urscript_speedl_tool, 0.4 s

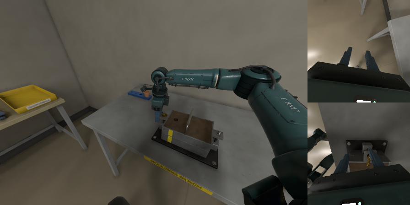R 27 347 407, 0 100 -1, 25 1 97, 59. L -511 233 148, -24 90 37, 83 -1 55, 41. Base. Camera 477, 0 55 84, 100 0 0

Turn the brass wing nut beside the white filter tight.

speedl(in_tool([-0.094, 0.037, -0.002, 0.00, 0.01, -0.19]), a=5) # right
rq_move(116) # right
speedl(in_tool([0.000, 0.000, 0.000, 0.00, 0.00, 0.00]), a=5) # left
rq_move(161) # left
set_base([0.000, 0.000, 0.000])
